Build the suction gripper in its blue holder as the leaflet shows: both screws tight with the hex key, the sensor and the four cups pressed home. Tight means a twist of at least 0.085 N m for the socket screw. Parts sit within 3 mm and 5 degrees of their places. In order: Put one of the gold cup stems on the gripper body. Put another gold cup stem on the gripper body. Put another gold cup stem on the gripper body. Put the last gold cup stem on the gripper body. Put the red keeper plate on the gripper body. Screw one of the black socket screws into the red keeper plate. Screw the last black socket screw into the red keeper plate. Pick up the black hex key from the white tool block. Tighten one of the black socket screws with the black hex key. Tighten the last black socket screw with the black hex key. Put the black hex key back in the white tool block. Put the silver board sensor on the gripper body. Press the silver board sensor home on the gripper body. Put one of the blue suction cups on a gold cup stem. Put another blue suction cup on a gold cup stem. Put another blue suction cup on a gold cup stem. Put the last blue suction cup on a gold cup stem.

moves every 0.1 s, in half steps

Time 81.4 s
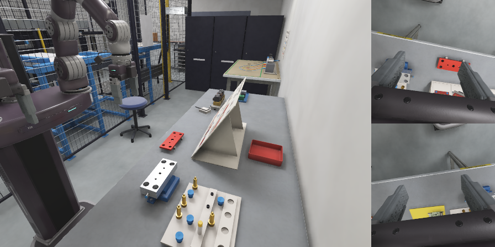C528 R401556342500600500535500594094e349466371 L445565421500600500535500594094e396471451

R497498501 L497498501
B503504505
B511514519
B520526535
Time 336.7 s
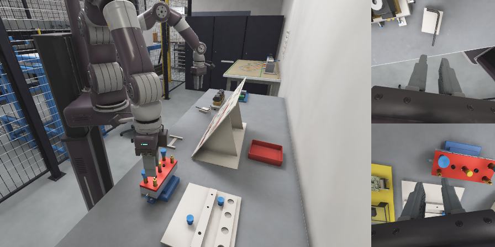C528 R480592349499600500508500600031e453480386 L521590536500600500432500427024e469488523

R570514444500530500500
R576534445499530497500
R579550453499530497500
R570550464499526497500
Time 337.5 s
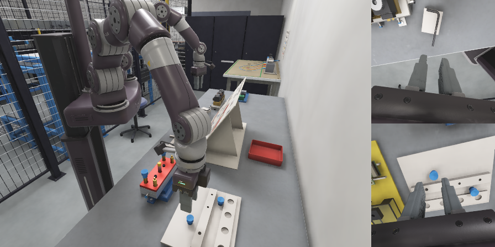C528 R504606335499600500538500593031e471499371 L521590536500600500432500427024e469488523

hold
R499498502499500497500
hold
hold
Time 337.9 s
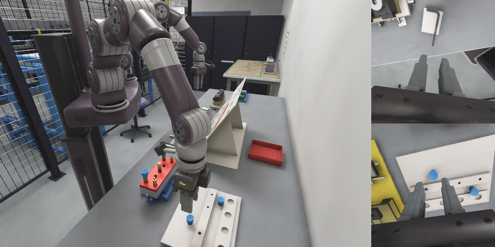C528 R504606335500600500538500592031e471500371 L521590536500600500432500427024e469488523

R498510499
R500524500
R500540500
R501550503
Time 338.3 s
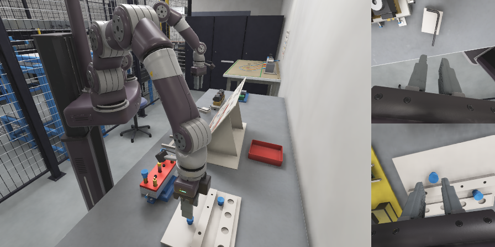C528 R505613334500600500538500593031e473503369 L521590536500600500432500427024e469488523

R499550502
R499542502
R497532501498500499500
R499522502
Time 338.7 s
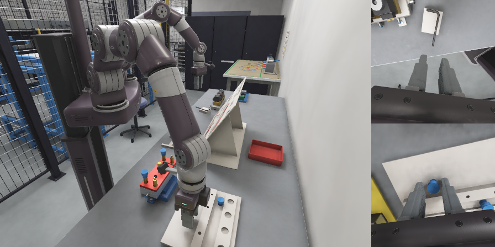C528 R505622334500600500538500593031e475510367 L521590536500600500432500427024e469488523

R498512504
hold
R497498501
R497496501500500500469
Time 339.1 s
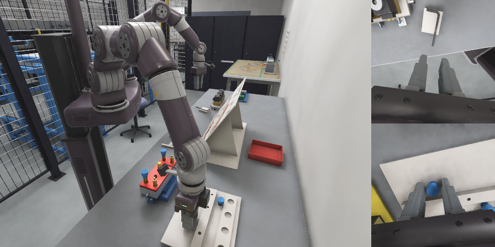C528 R505623334500600500538500593026e476511367 L521590536500600500432500427024e469488523

hold
hold
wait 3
R497484501
R497466501
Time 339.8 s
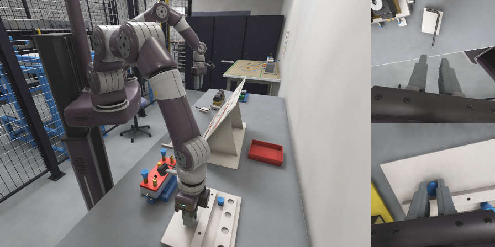C528 R505622334500600500538500593018e475510367 L521590536500600500432500427024e469488523

R499440502
R498418504
R497414507
R496422514
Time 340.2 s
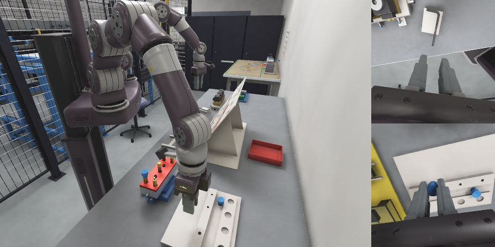C528 R505607335500600499538501592018e472500371 L521590536500600500432500427024e469488523

R492442527
R486460544
R479462570500498500500
R472454593
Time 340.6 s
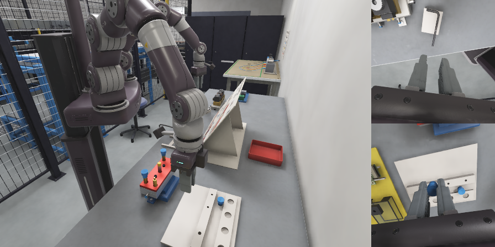C528 R502597344500600499538501593018e468490379 L521590536500600500432500427024e469488523

R466450607
R460456614
R458472609
R462488597
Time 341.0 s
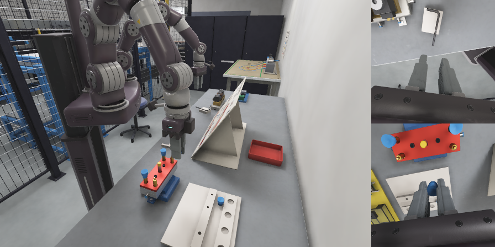C528 R495589367501600498537502593018e459478395 L521590536500600500432500427024e469488523

R469498576504502502500
R478506556
R486518535
R490528517
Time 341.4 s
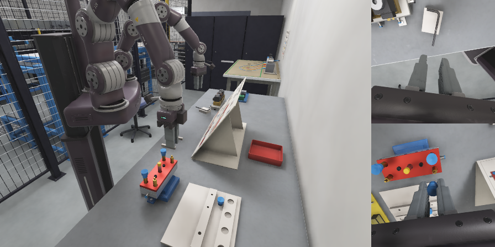C528 R490590380500600499538501592018e456476401 L521590536500600500432500427024e469488523

R495528506
R497522503
R497512501
hold
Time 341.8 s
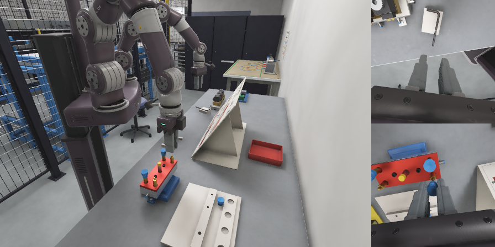C528 R490595381500600500538500592018e459479400 L521590536500600500432500427024e469488523

hold
hold
R497500501
R498504499
R498508499
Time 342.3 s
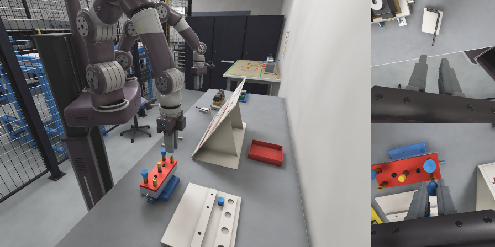C528 R490596381500600500538501592018e459479399 L521590536500600500432500427024e469488523

R498508499
R498508499
R498508499
R497508501
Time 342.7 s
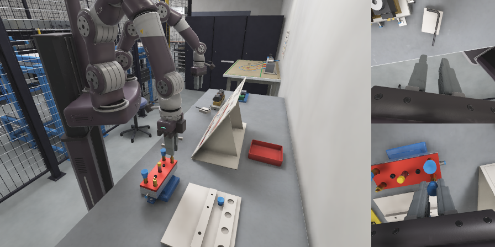C528 R490598380500600500538500592018e460480398 L521590536500600500432500427024e469488523

R497508501
R499506502
R500506500
R498504499
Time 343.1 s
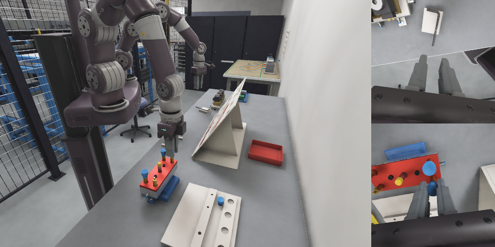C528 R490600381500600500538501593018e462481398 L521590536500600500432500427024e469488523

R497504501
R497506501
R497508501
R498508499
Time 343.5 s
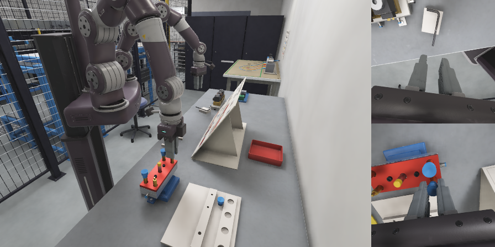C528 R490601381500600500538501592018e463482397 L521590536500600500432500427024e469488523

R498508499
hold
R498498499
hold
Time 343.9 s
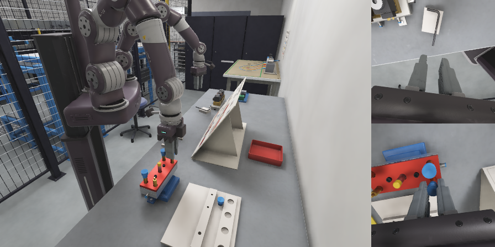C528 R490602381500600500538500592018e463482397 L521590536500600500432500427024e469488523

hold
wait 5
R498496499
hold
hold
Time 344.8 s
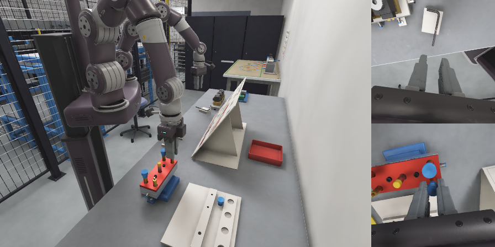C528 R490602380500600500538500592018e463482397 L521590536500600500432500427024e469488523

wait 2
R497498501
R497500501500500500515
R498500499500500500508
hold
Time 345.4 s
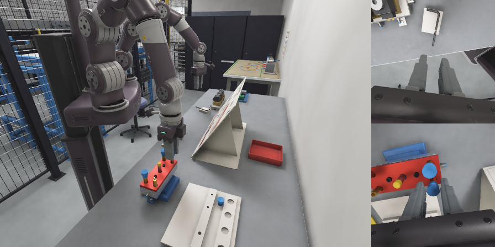C528 R490602380500600500538500592025e463482397 L521590536500600500432500427024e469488523

hold
R497496501
R497484501
R497470501
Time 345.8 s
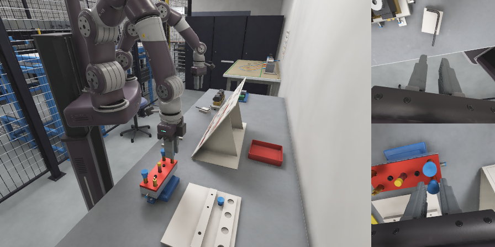C528 R490600380500600500538500592026e462482397 L521590536500600500432500427024e469488523

R498460499
R502454496500500500505
R509466486
R522482473
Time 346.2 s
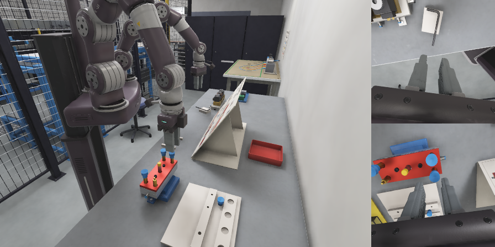C528 R491592378500600500538500593031e458477400 L521590536500600500432500427024e469488523

R542492453502498501500
R562496434500496500500
R578506422500494500500
R589516418498492499500
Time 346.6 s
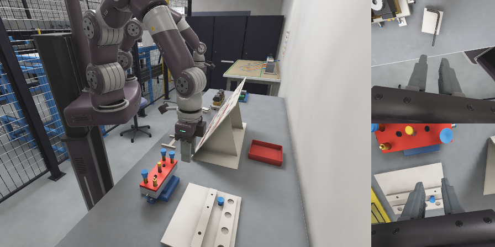C528 R506592364499600501535500594031e466483392 L521590536500600500432500427024e469488523

R594534427
R590550443499500497500
R577552458499506497500
R559546472497508497500
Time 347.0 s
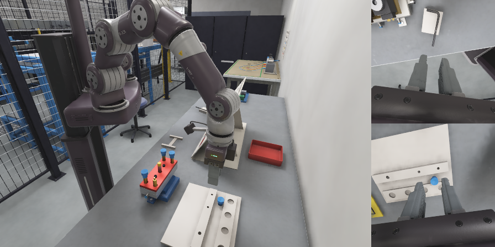C528 R524603352499600501536500593031e480498382 L521590536500600500432500427024e469488523

R540534485497506497500
R523520493
R510508498498502499500
R503502499
